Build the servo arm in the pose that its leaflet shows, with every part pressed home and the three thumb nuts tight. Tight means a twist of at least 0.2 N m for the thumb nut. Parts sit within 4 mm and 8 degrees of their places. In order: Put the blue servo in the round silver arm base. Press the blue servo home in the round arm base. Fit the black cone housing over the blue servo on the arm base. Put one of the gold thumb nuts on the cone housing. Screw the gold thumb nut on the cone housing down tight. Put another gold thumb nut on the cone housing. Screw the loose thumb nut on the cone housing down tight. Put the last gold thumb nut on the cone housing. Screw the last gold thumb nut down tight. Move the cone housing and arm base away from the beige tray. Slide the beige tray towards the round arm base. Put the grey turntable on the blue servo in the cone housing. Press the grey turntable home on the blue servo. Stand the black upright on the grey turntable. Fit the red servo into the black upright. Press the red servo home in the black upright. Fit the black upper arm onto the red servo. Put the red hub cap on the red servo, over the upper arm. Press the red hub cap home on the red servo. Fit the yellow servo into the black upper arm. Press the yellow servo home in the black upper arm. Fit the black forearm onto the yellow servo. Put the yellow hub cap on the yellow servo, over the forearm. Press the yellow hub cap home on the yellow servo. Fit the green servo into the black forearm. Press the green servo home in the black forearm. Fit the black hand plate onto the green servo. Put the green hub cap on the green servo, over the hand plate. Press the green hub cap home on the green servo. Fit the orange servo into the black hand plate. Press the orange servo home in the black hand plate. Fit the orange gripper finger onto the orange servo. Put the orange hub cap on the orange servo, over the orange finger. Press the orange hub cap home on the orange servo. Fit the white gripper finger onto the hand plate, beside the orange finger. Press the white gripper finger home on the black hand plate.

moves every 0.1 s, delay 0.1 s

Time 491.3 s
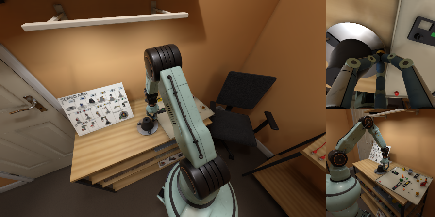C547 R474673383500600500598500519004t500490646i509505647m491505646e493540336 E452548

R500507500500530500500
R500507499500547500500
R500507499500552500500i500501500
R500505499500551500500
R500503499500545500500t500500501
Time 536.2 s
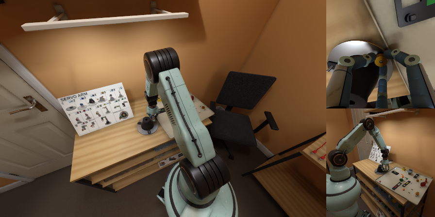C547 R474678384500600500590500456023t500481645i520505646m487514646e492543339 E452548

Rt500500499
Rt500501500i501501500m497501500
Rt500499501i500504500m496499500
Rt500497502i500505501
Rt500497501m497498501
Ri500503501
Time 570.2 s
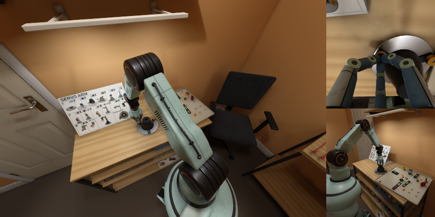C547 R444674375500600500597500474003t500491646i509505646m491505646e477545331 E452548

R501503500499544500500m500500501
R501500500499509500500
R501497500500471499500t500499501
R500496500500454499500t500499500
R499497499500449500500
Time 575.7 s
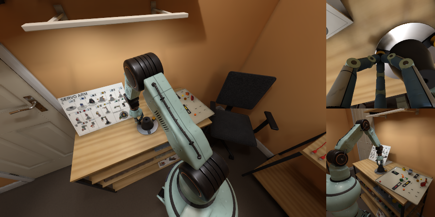C547 R444674375500600500581500441003t500490646i508504646m492505646e477545331 E452548

R501497500500471500500
R501496500500454500500
R500497500500450500500
R500501500500449500500
R500504500500457500500
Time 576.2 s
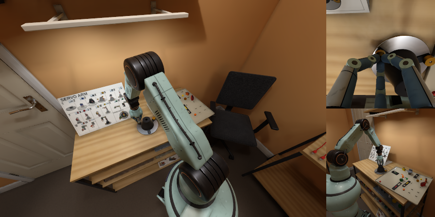C547 R445673375500600500600500498004t500490647i509505647m491505647e478544330 E452548

R500506500500492500500
R500506500500530500500
R500507500500548500500
R500507500499552500500
R500506500499552500500
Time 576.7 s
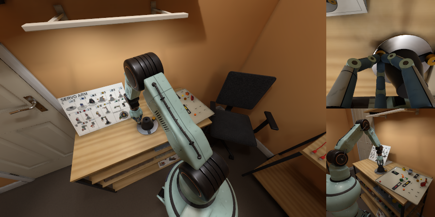C547 R445674375500600500597500475004t500490647i509505647m492505647e477544331 E452548

R500504500500545500500m499500500
R500500500500509500500
R500497500500471499500
R500496501500454499500
R500497500500450500500
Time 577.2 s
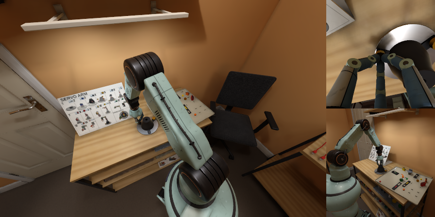C547 R445673375500600500592499461004t500490647i509505647m491505647e478544330 E452548

R500501500500450500500
R500504500500457500500
R500506500500492500500
R500507500500530500500
R500507500500547500500
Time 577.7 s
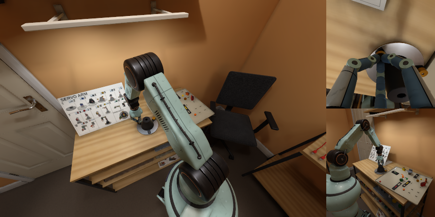C547 R445674375500600500599500512004t500490647i509505647m491505647e478544331 E452548

R501507500500551500500
R501505500499552500500t500499500m501500500
R501503500499545500500
R500500500500510500500
R500497500500471500500
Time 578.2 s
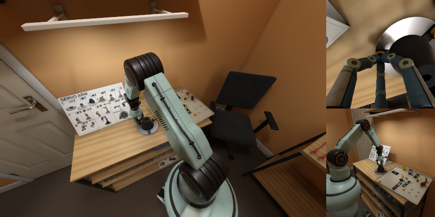C547 R445674375500600500576500436003t500490646i509504646m492505646e478545331 E452548

R500496500500453500500
R500497500500451500500
R500501500500450499500
R500503500500456499500
R500506499500493500500
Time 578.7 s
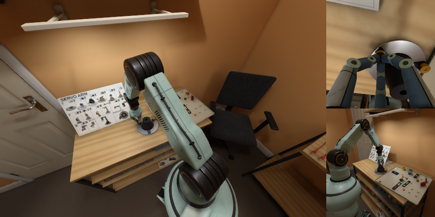C547 R445674375501600500599500517004t500490646i509505647m492505646e478544331 E452548

R500507500500531501500
R501506500500547500500m499500500
R501507500500550500500
R500505500500552500500
R500503499499545500500t500500501m499499501
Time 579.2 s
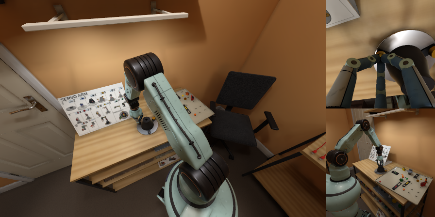C547 R444675375500600500590500457003t500490646i508504646m492505646e477545331 E452548

R500500499499509500500
R501497500500471500500
R500496500500453500500
R500497500500451499500
R500501500500450499500
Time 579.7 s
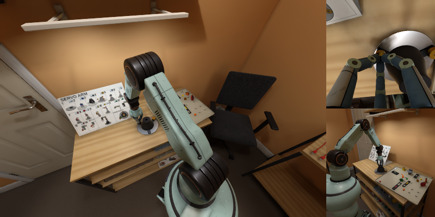C547 R445673375500600499598500480004t500490647i509505647m491505647e478544331 E452548

R500504500500457500500
R500506500500493500500
R500506500500530500500
R500507500500547501500
R500507500500552500500
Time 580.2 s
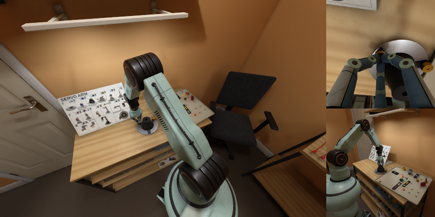C547 R444674375500600500600500494004t500490647i509505647m491505647e477545331 E452548

R501506500500552500500
R501504500500544500500
R501500500499508500500t500500499
R500497500500471499500m500501500
R500496501500454500500
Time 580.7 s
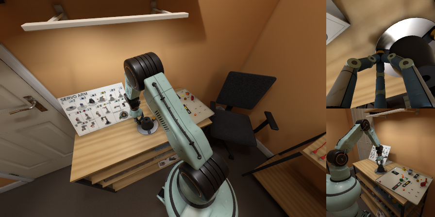C547 R445674375500600499584500445004t500490646i509505647m491504647e478544331 E452548

R500498500500450500500t500500501
R500502500500450500500t500500501
R500505500500453500500
R500504500500471500500
R500501500500490500500
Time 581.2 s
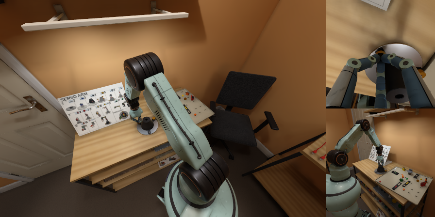C547 R445674375500600500595500530004t500490647i508505647m491505647e478544331 E452548

hold
Rt500499500
R500502500500504500500
R500504500500522500500i501499500
R500506500500541500500m500499500
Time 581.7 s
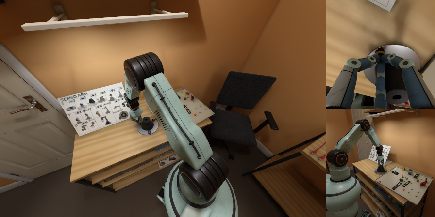C547 R445674375500600500596500527003t500490646i508505646m492506646e478545331 E452548

R500507500500549500500
R500507500500551500500
R500506500499552500500
R500504500499545500500i501501501m499499501
R500501500500510500500
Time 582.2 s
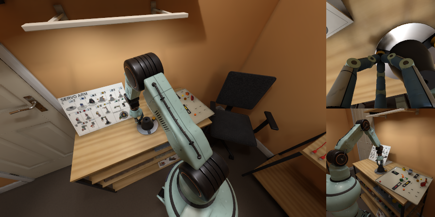C547 R445675375500600499581500442003t500490646i509504646m492505646e477545331 E452548

R500497500500471499500
R500497500500454499500
R500498500500451500500
R500501500500449500500i499500500
R500503500500456500500
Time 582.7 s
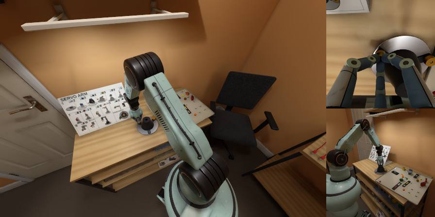C547 R445674375500600500600500499005t500490647i509505647m491505647e478544331 E452548

R500506500500493500500
R500507500500530500500
R500507500500547500500
R500508500500552500500i500501500
R500506500500552500500m500501500
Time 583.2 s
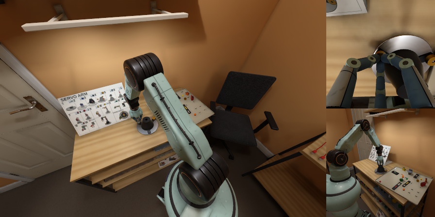C547 R444675375500600500597500475004t500490647i509504647m491505647e477545331 E452548

R500504500500545500500
R500501500500510500500
R501498500500471500500
R500497500500453500500
R500497500500449500500
